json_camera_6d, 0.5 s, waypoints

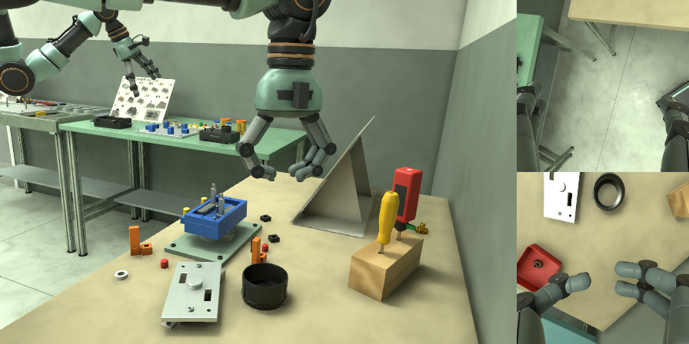R 35 10 511, -4 96 28, 95 -5 30, 23, tips 0 -21 130, 12 20 130, -12 20 131. L -364 -288 1204, 36 80 48, -19 57 -80, 126, tips 0 75 145, 12 -74 147, -12 -74 147. Base. Camera 418, 5 -96 -28
{"right": {"position": [0.035, 0.010, 0.511], "rotation": [-0.306, -0.276, 0.911, 0.951, -0.053, 0.303], "gripper": 0.023, "thumb": [0.000, -0.021, 0.130], "index": [0.012, 0.020, 0.130], "middle": [-0.012, 0.020, 0.131]}, "left": {"position": [-0.364, -0.288, 1.204], "rotation": [0.913, -0.201, -0.354, -0.185, 0.570, -0.800], "gripper": 0.126, "thumb": [0.000, 0.075, 0.145], "index": [0.012, -0.074, 0.147], "middle": [-0.012, -0.074, 0.147]}, "base": [0.000, 0.000, 0.000]}

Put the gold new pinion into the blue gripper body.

{"right": {"position": [0.036, 0.010, 0.511], "rotation": [-0.306, -0.276, 0.911, 0.951, -0.052, 0.303], "gripper": 0.023, "thumb": [0.000, -0.020, 0.130], "index": [0.012, 0.020, 0.130], "middle": [-0.012, 0.020, 0.131]}, "left": {"position": [-0.363, -0.288, 1.204], "rotation": [0.913, -0.201, -0.355, -0.185, 0.570, -0.800], "gripper": 0.126, "thumb": [0.000, 0.075, 0.145], "index": [0.012, -0.074, 0.147], "middle": [-0.012, -0.074, 0.147]}, "base": [0.122, 0.024, 0.036]}
